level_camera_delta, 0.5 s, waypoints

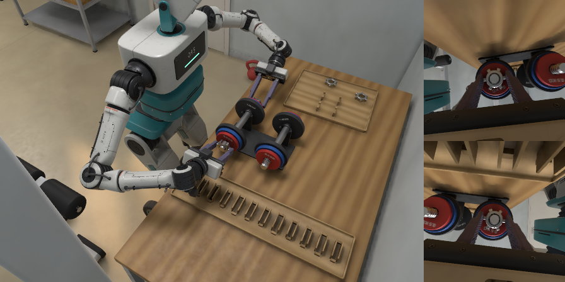R 25 903 739, 45 43 78, -86 -3 51, 55. L 170 903 981, -45 43 -78, 86 -2 -51, 55. Base. Camera 988, -1 76 65, 100 1 0

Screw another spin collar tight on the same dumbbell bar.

R499498499522501536490 L500500500479501465490 B500500500
